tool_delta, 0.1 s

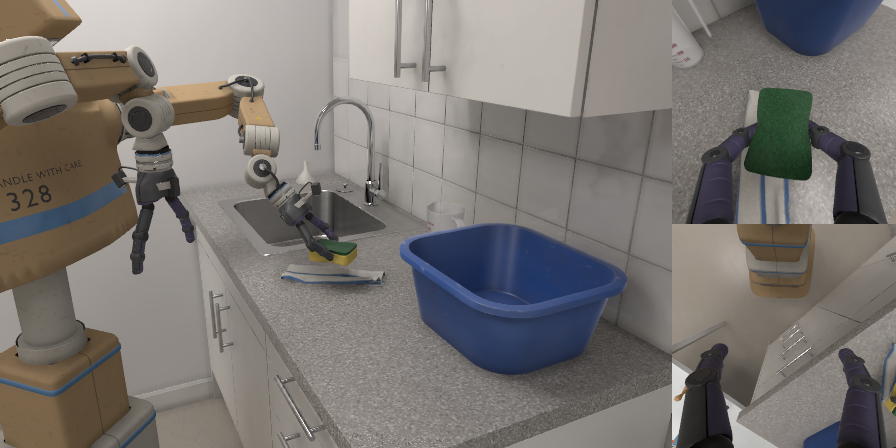R -307 369 910, 0 100 0, 35 0 93, 126, tips 0 -74 146, 0 74 147. L -17 476 1159, 66 73 -19, -27 0 -96, 43, tips 0 29 147, 0 -30 148. Camera 567, 0 34 94, 100 1 0

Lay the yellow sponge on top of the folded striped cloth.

R500500500 L474463507511499489485t500495499i500507499
